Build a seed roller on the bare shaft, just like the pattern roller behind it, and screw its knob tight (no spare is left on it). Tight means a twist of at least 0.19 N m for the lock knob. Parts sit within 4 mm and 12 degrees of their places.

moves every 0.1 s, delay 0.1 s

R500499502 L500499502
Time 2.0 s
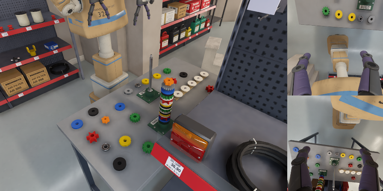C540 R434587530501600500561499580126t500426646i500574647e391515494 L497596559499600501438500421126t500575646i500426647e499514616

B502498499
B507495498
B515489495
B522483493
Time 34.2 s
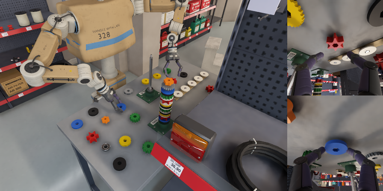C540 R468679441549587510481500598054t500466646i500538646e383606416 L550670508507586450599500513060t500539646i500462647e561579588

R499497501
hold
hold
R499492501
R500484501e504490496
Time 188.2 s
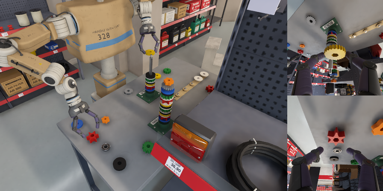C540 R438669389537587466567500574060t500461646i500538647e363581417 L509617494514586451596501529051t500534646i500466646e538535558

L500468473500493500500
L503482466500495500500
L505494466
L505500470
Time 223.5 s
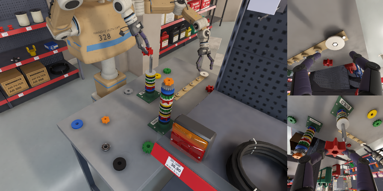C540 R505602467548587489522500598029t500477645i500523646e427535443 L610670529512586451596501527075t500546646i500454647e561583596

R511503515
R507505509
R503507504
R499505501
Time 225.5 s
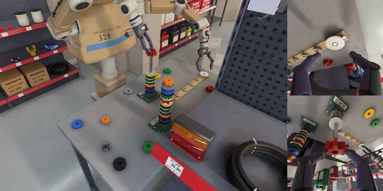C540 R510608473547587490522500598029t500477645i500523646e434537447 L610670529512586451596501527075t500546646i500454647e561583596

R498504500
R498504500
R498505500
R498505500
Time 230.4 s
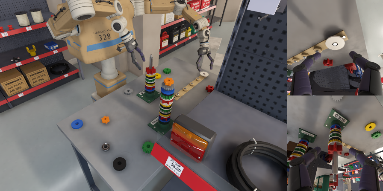C540 R497628476548587490522500598073t500455646i500545647e437545442 L610670529512586451596501526075t500546646i500454647e561583596

hold
hold
hold
R497501494
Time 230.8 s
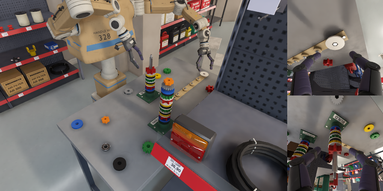C540 R495627476547587490522500598073t500455646i500545647e436544442 L610670529512586451596501527075t500546646i500454647e561583596

R495503486
R494506478
R493508474e487508481
R492510469499501500500 L498498500
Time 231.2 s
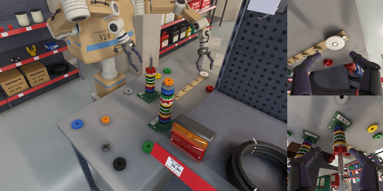C540 R494629470547588490522499598073t500455646i500545647e433546438 L610670529512586451596501527075t500546646i500454647e561583596

R492511464499502499500
R491513458500504499500
R490513455500506499500
R490514453499507499500
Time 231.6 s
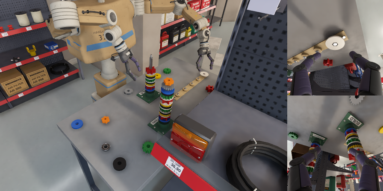C540 R491634454548587488526500597073t500455646i500545647e425551428 L610670529512586451596501527075t500546646i500454647e561583596

R490514454499508499500
R490514453499508498500
R490514453499509498500e476517485
R490514454499509498500
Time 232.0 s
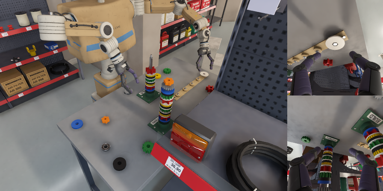C540 R487640435547586482536500593073t500455646i500545647e415559419 L610670529512586451596501527075t500546646i500454647e561583596

R491513455498509498500
R491514455498509498500
R491514456499510498500
R491514455499510498500
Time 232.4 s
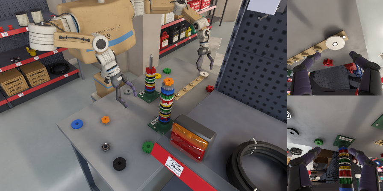C540 R484646416546585474548501588073t500455646i500545647e406565415 L610670529512586451596501527075t500546646i500454647e561583596

R491514455499509498500e489512496
R490514455499509498500
R490514454499509498500
R490513455499509498500
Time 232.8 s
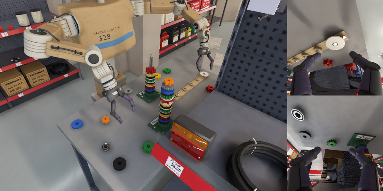C540 R481652399544584469558500582073t500455646i500545647e400571413 L609670529512586451596501527075t500546646i500454647e561584596

R491513455499508498500
R491514455499508498500
R491515454499507499500
R492514457499506499500e509512500
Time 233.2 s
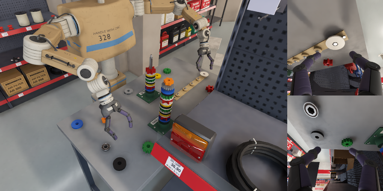C540 R477659377542583462568499573073t500455646i500545647e398576412 L609669529513586451596501527075t500546646i500454647e561583596

R493513459498505498500
R493511463498504498500
R493511470
R495511476
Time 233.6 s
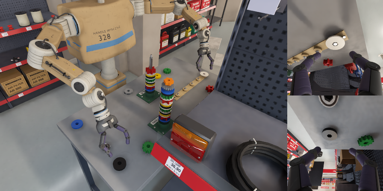C540 R474665360540582459572499569073t500455646i500545647e400581412 L609670529513586451596501527075t500546646i500454647e561583596

R496511483
R497512491500500500500
R498511497
R499506500
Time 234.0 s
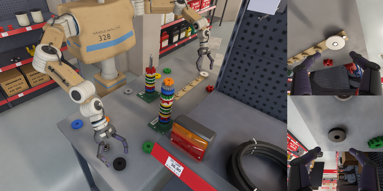C540 R473670354540582459572499569073t500455646i500545647e403586412 L609670529513586451596501527075t500546646i500454647e561583596

hold
hold
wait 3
R499498502
hold
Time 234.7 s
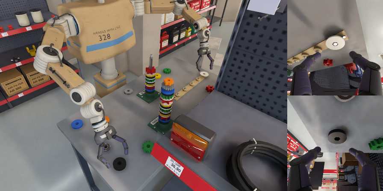C540 R473672354540582459572499569073t500455646i500545647e404588412 L609670529513586451596501527075t500546646i500454647e561583596

hold
hold
L498502500
L498506500
L499510500
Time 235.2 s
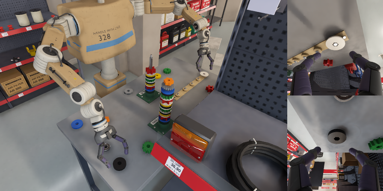C540 R473672354540582459572499569073t500455646i500545647e404587412 L609670529512586451596501527075t500546646i500454647e561584596

L499512500
L498512500
L498512501
R499498501 L499509501
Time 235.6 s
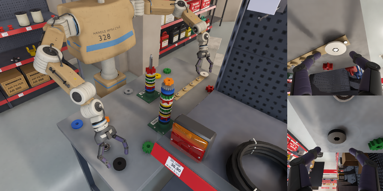C540 R473672354540582459572499569073t500455646i500545647e404587412 L609676529512586451596501526075t500546646i500454647e561587594

L499507501
L499504500
L499502500
L499500500
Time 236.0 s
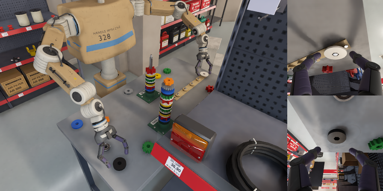C540 R473671354540582459572499569073t500455646i500545647e404587412 L610679529512586451596501526075t500546646i500454647e561589593

hold
L498499501
hold
hold
hold
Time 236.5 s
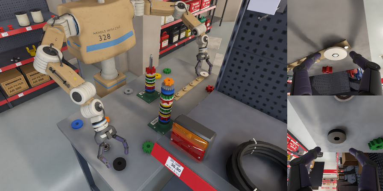C540 R473671354540582459572499569073t500455646i500545647e404587412 L609680529513586451596501527075t500546646i500454647e561589593

Lt500488500i500512500
hold
Lt500488500i500512500
Lt500499500i500502500
Lt500496499i500507499
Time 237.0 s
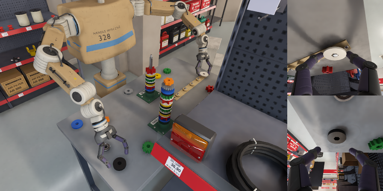C540 R473671354540582459572499569073t500455646i500545647e404587412 L610680529513586451596501527057t500536647i500463647e561589593

Lt500493498i500512497
Lt500491498i500513497
Lt500490498i500514497
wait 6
L499497500
L499495500
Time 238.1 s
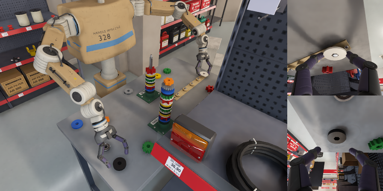C540 R473671354540582459572499569073t500455646i500545647e404587412 L610680529513586451596501527055t500536646i500464646e561589593

L499493501
L499492501
L499488501
L498484500
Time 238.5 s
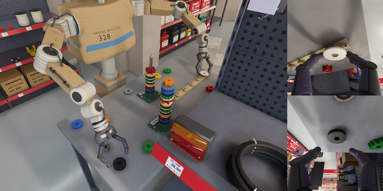C540 R473671354540582459572499569073t500455646i500545647e404587412 L610678529513586451596501527055t500536646i500464646e561588594

L496480499
L493477498
L487476494
L481476490
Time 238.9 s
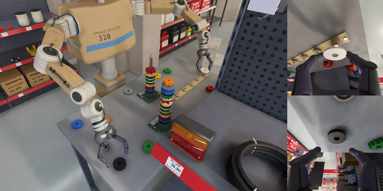C540 R473671354540582459572499569073t500455646i500545647e404587412 L609671529513586451596501527055t500536646i500464646e561584596

L475476487
L471475485
L468475483e499486500
L466473481500501501500
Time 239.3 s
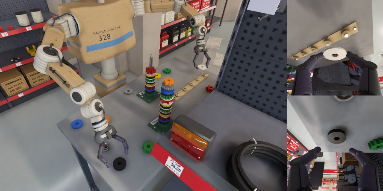C540 R473671354540582459572499569073t500455646i500545647e404587412 L600661523513586451596501527055t500536646i500464646e560580600

L465471480
L465472481
L465471481
L465470481
